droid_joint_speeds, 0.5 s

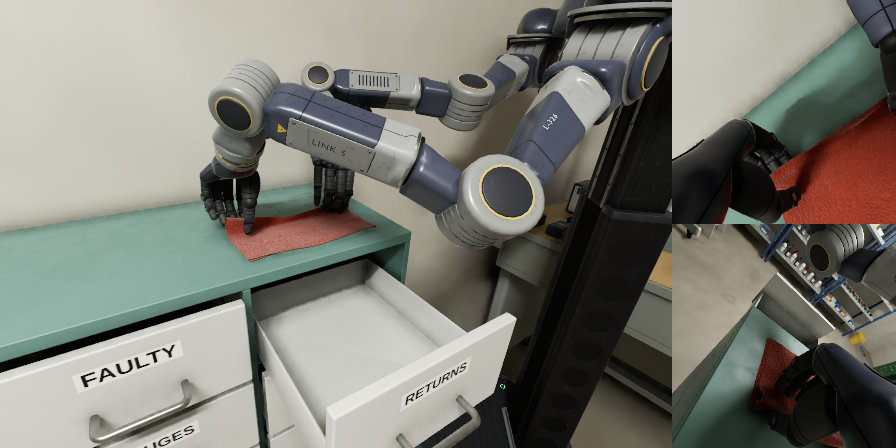R joints -53 77 68 38 -27 -99 -108, 473 210 1042, 8 9 -99, -60 80 2, 23, tips 15 28 124, 21 67 126, 4 66 125, -12 64 122, -28 67 110. L joints 49 62 -47 62 71 -83 -48, 596 339 1043, 1 -1 -100, -71 71 -1, 23, tips 15 -28 124, 21 -67 126, 4 -64 125, -13 -66 122, -28 -69 110. Torso joints 678. Camera 327 814 1285, 20 -88 -42, -97 -24 3

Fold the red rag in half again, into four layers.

[-0.02, 0.07, -0.03, 0.08, 0.00, -0.10, 0.04, 0.57, 0.000, -0.009, -0.001, 0.000, 0.009, -0.001, 0.000, 0.012, 0.000, 0.000, 0.015, 0.000, 0.001, 0.018, -0.001, -0.01, 0.07, 0.03, 0.06, -0.01, -0.06, 0.14, 0.57, 0.000, 0.009, 0.001, 0.000, -0.011, 0.000, -0.001, -0.016, 0.001, 0.000, -0.015, 0.000, 0.001, -0.016, -0.001, 0.000]
